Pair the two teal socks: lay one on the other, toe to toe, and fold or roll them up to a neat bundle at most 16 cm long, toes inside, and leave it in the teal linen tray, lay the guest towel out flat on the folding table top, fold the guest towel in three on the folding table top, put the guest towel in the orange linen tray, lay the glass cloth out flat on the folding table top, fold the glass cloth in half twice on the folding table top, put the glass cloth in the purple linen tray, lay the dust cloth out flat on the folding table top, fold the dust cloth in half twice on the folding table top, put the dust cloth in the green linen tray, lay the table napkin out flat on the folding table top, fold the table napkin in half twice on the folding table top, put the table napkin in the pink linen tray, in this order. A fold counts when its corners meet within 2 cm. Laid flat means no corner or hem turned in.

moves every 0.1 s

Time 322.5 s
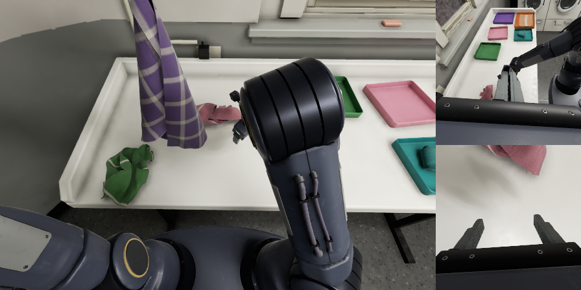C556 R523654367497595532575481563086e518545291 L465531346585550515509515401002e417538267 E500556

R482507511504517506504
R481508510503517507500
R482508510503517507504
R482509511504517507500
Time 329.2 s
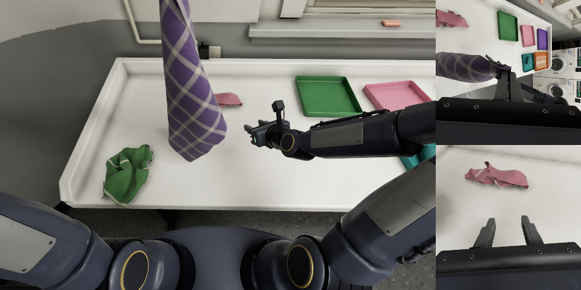C556 R528639364466557575591501541045e581542286 L480531351568567530572432486002e421536271 E500556

R499498486505494503500 L504500500489487496500
R498498486505493503500 L503501500490487496500
R498498485505492503503 L503501500490487496500
R496499485504492503497e517508497 L503500500489487496500
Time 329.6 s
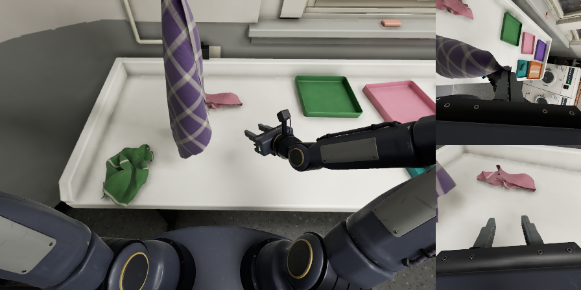C556 R528638358456550575586501550045e587544285 L481532351566568533569428510002e422536271 E500556

R495499486504493503500 L503500500489487496500
R495499485505493503500 L503501500489488496500
R494498484505493503500 L503501499489487496500
R493498483505493503500 L503502500490487496500
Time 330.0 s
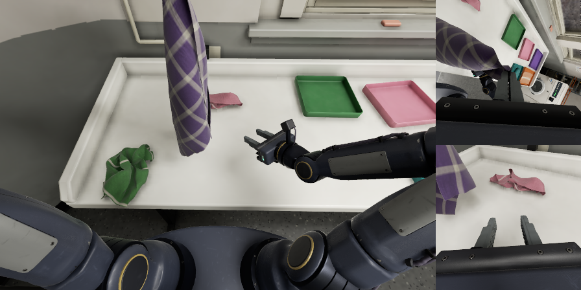C556 R526638352447544573581501559042e592547284 L482532352564569533560428534002e423536272 E500556

R491498483505492504500 L504503500490487496500
R490499483505492504500 L504505500490488496500
R488500485504493503500 L505511500492491497500
R486500488503494502503 L503517500495494498500
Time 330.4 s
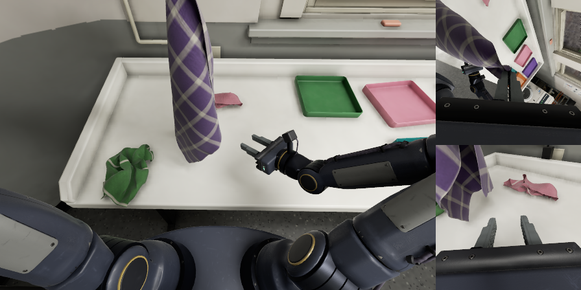C556 R522638345437536569574501567042e596551286 L484535352562571534549431553002e423536271 E500556

R490499493 L500513499
R495499497501498501500
R499499499
R500500500500500500496
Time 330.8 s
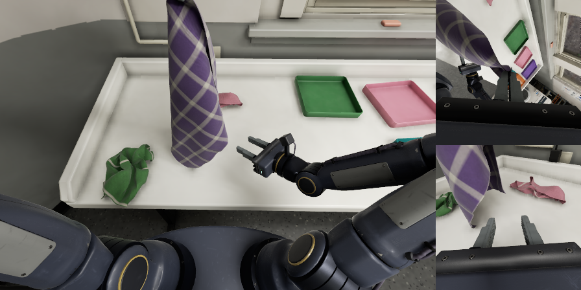C556 R519638344434534567571500570045e597552288 L485539353562571535547432556002e423536269 E500556

L500499499
R500499499
R500499499500500500506
hold
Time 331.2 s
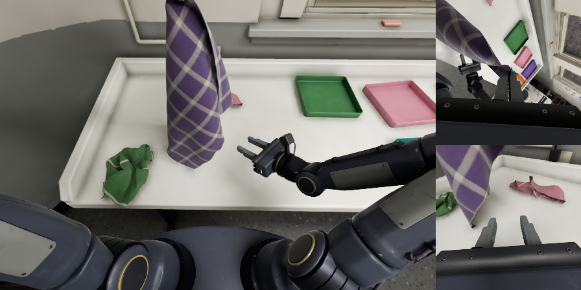C556 R519638344435534567572500570041e597552287 L485539353562571535547432556002e423536270 E500556

hold
hold
hold
hold
